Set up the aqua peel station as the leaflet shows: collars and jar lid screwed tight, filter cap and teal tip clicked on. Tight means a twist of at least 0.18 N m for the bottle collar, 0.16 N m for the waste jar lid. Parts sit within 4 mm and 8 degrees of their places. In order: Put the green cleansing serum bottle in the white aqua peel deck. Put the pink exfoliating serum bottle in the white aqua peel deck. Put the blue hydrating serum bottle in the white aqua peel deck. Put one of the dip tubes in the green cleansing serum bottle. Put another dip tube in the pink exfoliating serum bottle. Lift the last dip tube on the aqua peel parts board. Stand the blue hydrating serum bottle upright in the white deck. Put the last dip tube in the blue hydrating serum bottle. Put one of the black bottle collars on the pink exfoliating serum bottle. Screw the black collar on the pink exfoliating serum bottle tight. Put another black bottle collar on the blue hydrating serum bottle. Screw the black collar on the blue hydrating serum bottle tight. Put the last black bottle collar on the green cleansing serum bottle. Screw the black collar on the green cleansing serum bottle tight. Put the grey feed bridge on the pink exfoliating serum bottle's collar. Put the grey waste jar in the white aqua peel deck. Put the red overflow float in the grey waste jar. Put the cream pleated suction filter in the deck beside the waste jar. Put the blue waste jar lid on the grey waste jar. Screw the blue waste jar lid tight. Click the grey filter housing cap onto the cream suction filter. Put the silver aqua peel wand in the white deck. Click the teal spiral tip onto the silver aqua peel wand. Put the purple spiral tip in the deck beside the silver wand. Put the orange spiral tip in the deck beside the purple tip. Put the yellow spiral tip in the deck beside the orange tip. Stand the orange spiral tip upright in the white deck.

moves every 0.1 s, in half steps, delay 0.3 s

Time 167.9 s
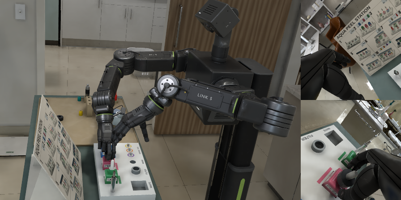C523 R479685549499600501546502411045t512510604i520568605m505568605r492534555l482533550e484629637 L498637494500600500597500524080t513510603i518411604m503410605r489410602l476412586e593599475

R504496504500460500500t500512500i499488500m500488500
Rt501501500i499499500m500499500
Rt501505499i499499499m500500499r500500499l500500499
Rt502513497i499496498m500497498r500500497l500500498
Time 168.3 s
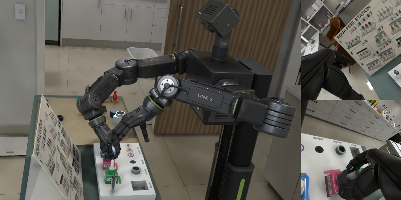C523 R480685548500600500588500452031t512517604i520561606m506561605r492534555l482533550e488629623 L498637493500600500597500524080t513510603i518411604m503410605r489410602l476412586e593599475

R501498501500518500500t502517495i499492498m500493497l501500498
R501498501499558501500r500500498l501500498e479488559
R500498503499596501500t502517496i499489498m499491498r500500498l501500498
R500498506499618501500r500500498l500500498e470456592
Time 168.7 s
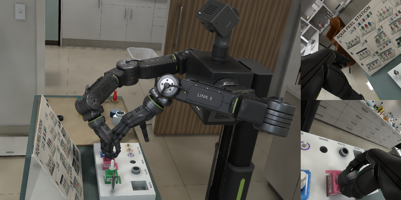C523 R480685549500600500589500455027t512520604i520560605m505559605r492534553l482533549e488629623 L498637494500600500597500524080t513510603i518411604m503410605r489410602l476412586e593599475

R502498504499620499500r500500498l500500498
R503498503496614499500r500500498l500500498
R503498500496604499500e507380498
R503498500496592499500t501518495r500501498l500501498e524364459
